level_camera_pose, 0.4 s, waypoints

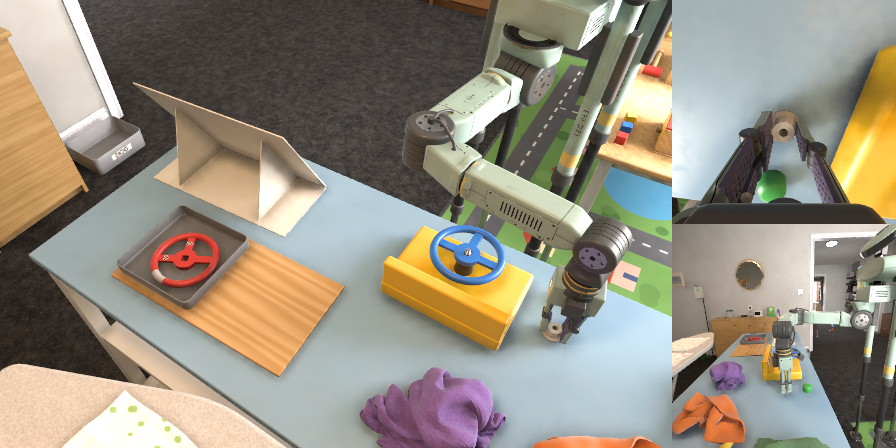R 408 865 510, 0 100 0, -92 0 40, 27. Base. Camera 890, -2 74 67, 100 2 0
R602716378500600500408500540027 B500500500

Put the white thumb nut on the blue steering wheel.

R599688380500600500406500535019
